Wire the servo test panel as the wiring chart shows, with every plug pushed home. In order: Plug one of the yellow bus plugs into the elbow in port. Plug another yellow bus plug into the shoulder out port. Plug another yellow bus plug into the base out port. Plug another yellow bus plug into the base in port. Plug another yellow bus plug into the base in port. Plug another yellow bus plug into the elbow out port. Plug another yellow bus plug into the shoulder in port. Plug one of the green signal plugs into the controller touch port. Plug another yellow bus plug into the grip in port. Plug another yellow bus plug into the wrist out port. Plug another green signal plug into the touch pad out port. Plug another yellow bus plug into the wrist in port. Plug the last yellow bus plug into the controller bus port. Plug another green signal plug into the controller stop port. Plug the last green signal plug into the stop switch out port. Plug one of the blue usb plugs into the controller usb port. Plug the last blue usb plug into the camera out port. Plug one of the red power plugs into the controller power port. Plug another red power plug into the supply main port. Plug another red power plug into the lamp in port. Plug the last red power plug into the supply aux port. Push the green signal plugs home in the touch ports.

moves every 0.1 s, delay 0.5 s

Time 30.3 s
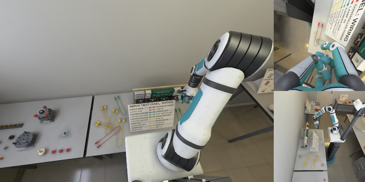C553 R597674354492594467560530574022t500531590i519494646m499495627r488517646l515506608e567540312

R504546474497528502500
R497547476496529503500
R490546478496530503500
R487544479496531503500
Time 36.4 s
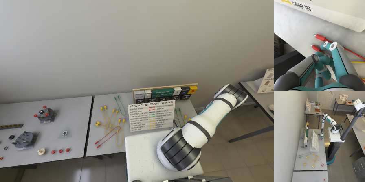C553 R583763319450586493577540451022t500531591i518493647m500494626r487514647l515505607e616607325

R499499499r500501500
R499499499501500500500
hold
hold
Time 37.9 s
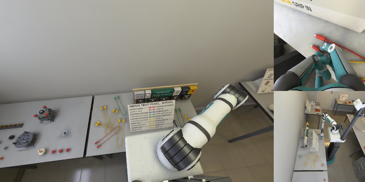C553 R583762319450586494577541451019t500531590i514496647m499494626r492512647l515505607e616606325

hold
hold
hold
R499500500
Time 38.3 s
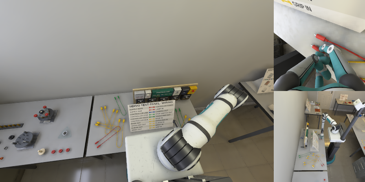C553 R583762319450586494577541451017t500531590i511497647m499493626r493509647l515505607e616606325

R499501500499500499500
hold
hold
Ri501499500r499500500
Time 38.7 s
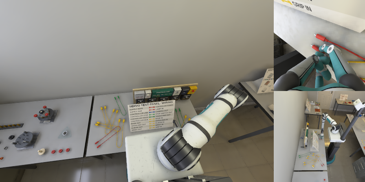C553 R583762319450586494577541451017t500531590i511497647m499494626r493510647l515505607e616606325

Rr499500499
hold
hold
Rr500500501
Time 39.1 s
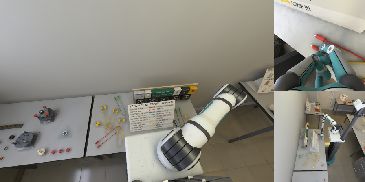C553 R582763319451587493577540451017t500531591i511497647m499493626r493510647l515505607e616607325

Ri500501500
Ri482506488r512485487
Rr511486488
Ri482506487r512484486
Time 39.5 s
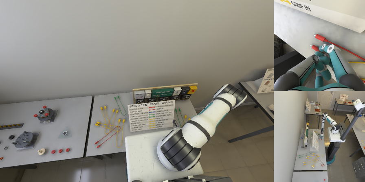C553 R582763319451587493577540451017t500531590i512496647m499493626r493509646l515505607e616607325

Ri482508485r513486485
Ri483510485r515487485
hold
hold
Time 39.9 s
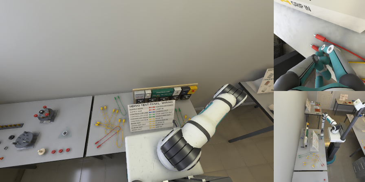C553 R582763319451587493577540451014t500531591i507497644m499493626r495505643l515505607e616607325

hold
hold
hold
R500489499500501501500
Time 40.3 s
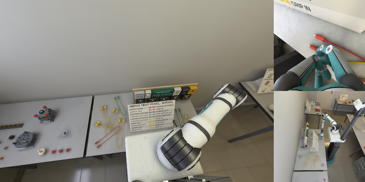C553 R582763319451587493577540451014t500531590i505495643m499493626r494503643l515505607e616607325

R500477500500502501500
R502465500499505502500
R504457501498508503500
R508453503498510503500
R511452504499511503500
R513452505499512503500
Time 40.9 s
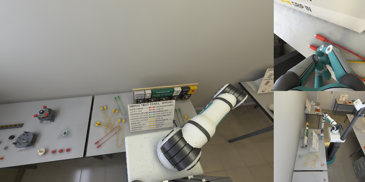C553 R582761319450587493577540450014t500531591i505495643m499493626r494503643l515505607e616605325

R515452506500511503500
R516453507500511502500
R517454508500511502500
R517454508501511502500
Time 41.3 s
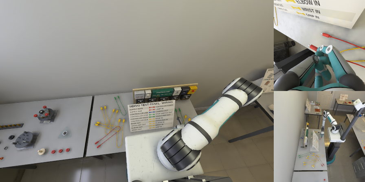C553 R585744320447585497570541441014t500531590i505495643m499493626r494503643l515505607e615589320

R517454508501511502500
R516453508501511501500
R516453508502510501500
R514452508502510502500
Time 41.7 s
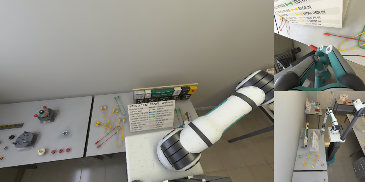C553 R591723324445583506557543430014t500531591i505495643m499493626r494503643l515505607e611570311

R512452508501510502500
R511452508502509502500
R509452508502509502500
R507451508502509502500
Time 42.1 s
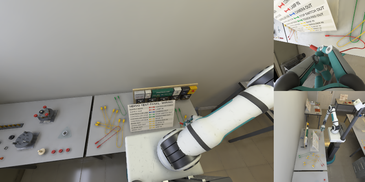C553 R599703328446582517544545422014t500531589i505495643m499493626r494503643l515505607e603555301

R506451508502509502500
R505451508502509502500
R503450508502509502500
R502450508502510502500
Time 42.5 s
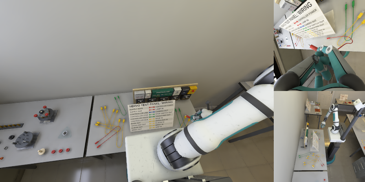C553 R605682332447581527531548418014t500531590i505495643m499493626r494503643l515505607e592543293

R502451508501510502500
R503452508501510502500
R503454508501509502500
R502462506500507501500
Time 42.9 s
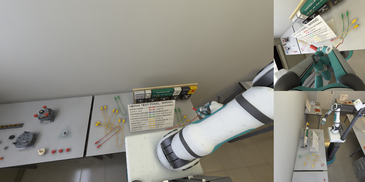C553 R608660336450579536518550416014t500531590i505495643m499493626r494503643l515505607e578534285

R502472505
R501484503
R501495501501500501500
hold
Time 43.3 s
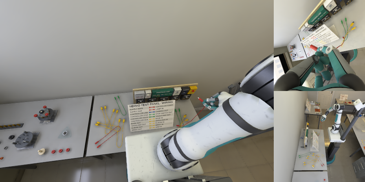C553 R610639339455577545504552415014t500531590i505495643m499493626r494503643l515505607e564529279

R500500500
hold
hold
hold
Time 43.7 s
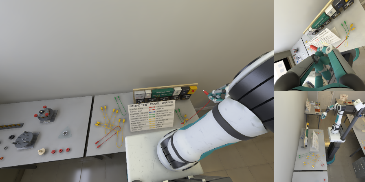C553 R611626342457577547499552415014t500531591i505495643m499493626r494503643l515505607e557528276

hold
hold
hold
hold
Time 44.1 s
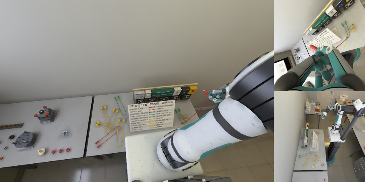C553 R611626342457576548498553415014t500531590i505495643m499493626r494503643l515505607e557528276

hold
hold
hold
R506493500500503500500
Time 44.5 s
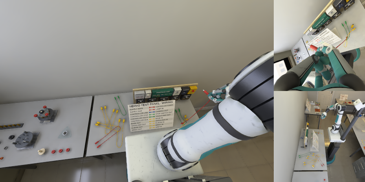C553 R611626342457576548498553415014t500531591i505495643m499493626r494503643l515505607e557528276

R512486501500505500500
R516483501500506499500
R519484501500507499500
R522486501500508499500
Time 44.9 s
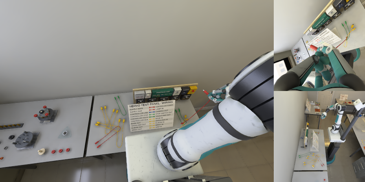C553 R611626342457576548498553415014t500531589i505495643m499493626r494503643l515505607e557528276

R524489501500508500500
R525492501500507500500
R525494501500507500500
R523495500500507500500
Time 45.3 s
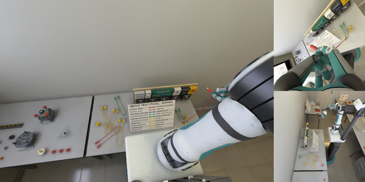C553 R615621342460576551493553415014t500531590i505495643m499493626r494503643l515505607e556528275

R519496500499507500500
R510497500
R502499500500501500500
hold
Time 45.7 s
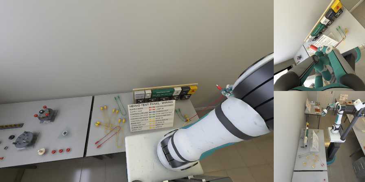C553 R626616343466577555484553417014t500531589i505495643m499493626r494503643l515505607e559528276

hold
hold
hold
hold
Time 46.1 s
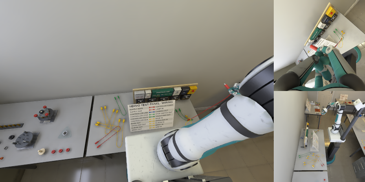C553 R634615343471577557476552418014t500531590i505495643m499493626r494503643l515505607e562529277

hold
hold
hold
R497509496500496500500
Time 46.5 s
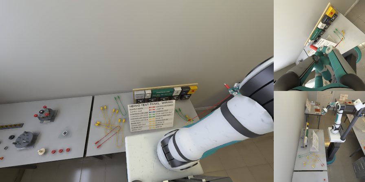C553 R634615343471577557476552418014t500531589i505495643m499493626r494503643l515505607e563529277

R494519491500492500500
R492525488500490499500
R491527487500489499500
R489528487499488499500
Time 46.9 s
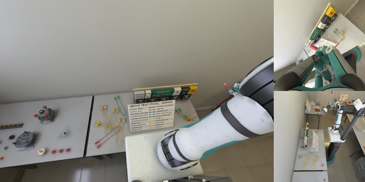C553 R634615343471577557476552418014t500531590i505495643m499493626r494503643l515505607e563529277

R487528488499488499500
R484527489499488500500
R483525489499488500500
R480524490499487501500
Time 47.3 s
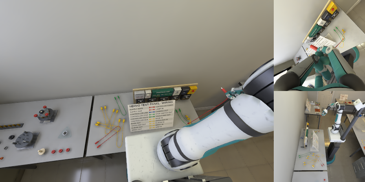C553 R632622340466577554485552416014t500531590i505495643m499493626r494503643l515505606e566529278

R477522491499486501500
R474520493499486501500
R473518494499485501500
R472518495500484501500
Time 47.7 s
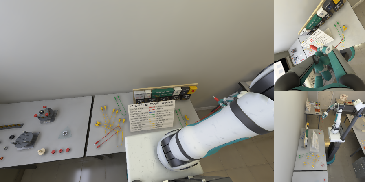C553 R626634334457578547500552414014t500531590i505495643m499493626r494503643l515505607e571531279

R473518495500483501500
R473518496500483501500
R474519496500482500500
R474520496501479500500
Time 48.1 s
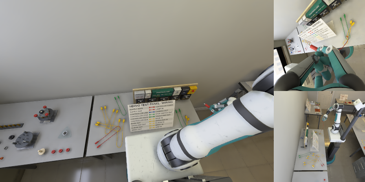C553 R616644330448577536517551416014t500531590i505495643m499493626r494503643l515505606e574532281

R475519497501478500500
R478517497501480500500
R482515498501484500500
R489508498500491499500
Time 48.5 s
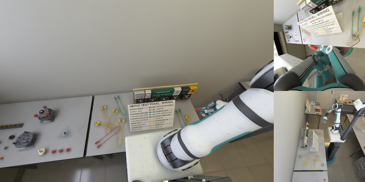C553 R604653327439577522537551422014t500531589i505495643m499493626r494503643l515505607e576533284

R496502499
R499499499500500500500
hold
hold
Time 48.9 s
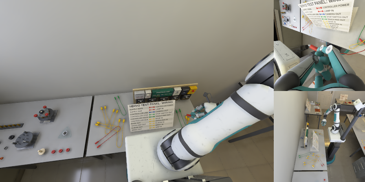C553 R593661325435576503559552438014t500531590i505495643m499493626r494503643l516505606e578535290

R492507500500499500500
R482515500501498500500
R473523500503497500500
R467528500504497500500
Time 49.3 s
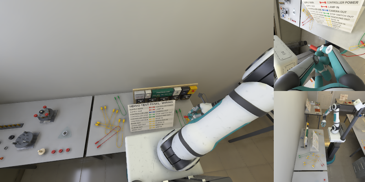C553 R591664325436577498564552444014t500531589i505495643m499493626r494503643l515505607e578535292

R464532499503497501500
R464533498503496501500
R464532497503496501500
R465532497502497501500
